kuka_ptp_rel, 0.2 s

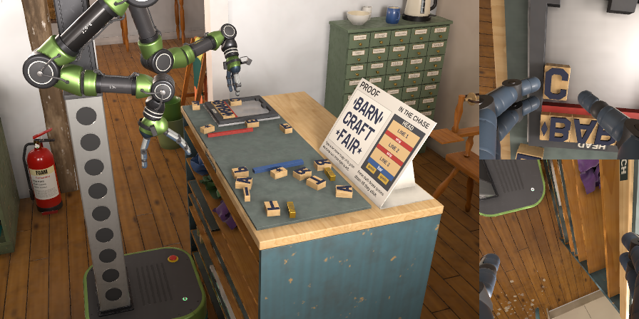R joints 10 -58 142 -1 -107 -3, 108 -225 96, 27 -3 -96, 96 -11 27, 126, tips 0 -75 146, 12 74 147, -12 74 147. L joints 23 9 94 41 -110 80, 502 322 88, 7 1 -100, 3 -100 -1, 40, tips 0 29 146, 12 -28 147, -12 -28 147. Torso joints 755. Base. Camera -95 -1738 876, 25 85 -47, 96 -29 -1

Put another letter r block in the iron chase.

R: PTP_REL {A1 -0.05, A2 0.02, A3 0.00, A4 0.02, A5 -0.02, A6 0.05}
L: PTP_REL {A1 -2.04, A2 -1.30, A3 2.98, A4 0.63, A5 2.05, A6 1.17}
L: GRIP(40.0)
